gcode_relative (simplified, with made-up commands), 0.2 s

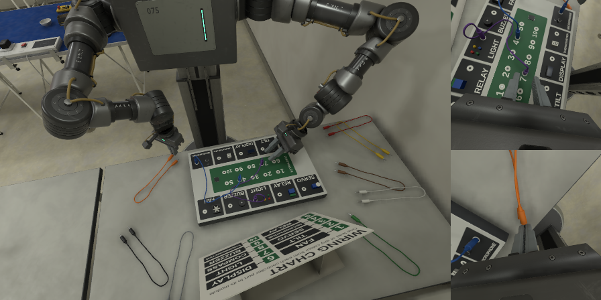R 307 -105 52, 2 -1 -100, -53 -85 0, 2. L 388 274 102, 13 -60 -79, -98 -22 0, 27. Base. Camera 862 130 831, -57 -2 -82, 5 100 -6

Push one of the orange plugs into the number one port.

T1 G91 G1 X18.5 Y11.1 Z34.2 A-0.9 B-2.1 C11.5 S0.0
T2 G91 G1 X-3.5 Y16.2 Z44.1 A3.0 B3.0 C3.0 S26.7
